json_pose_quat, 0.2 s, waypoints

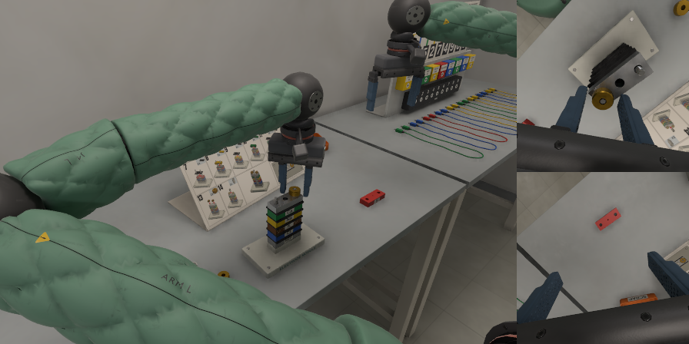R 683 -51 282, 0 0 -100, 0 100 0, 110. L 550 259 163, 0 0 -100, 52 86 0, 40. Camera -14 489 561, 83 -22 -51, -26 -96 -2
{"right": {"position": [0.683, -0.051, 0.282], "rotation": [0.001, 0.000, -1.000, 0.001], "gripper": 0.110}, "left": {"position": [0.550, 0.259, 0.163], "rotation": [0.000, 0.269, 0.963, 0.001], "gripper": 0.040}}

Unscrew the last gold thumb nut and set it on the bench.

{"left": {"gripper": 0.000}}
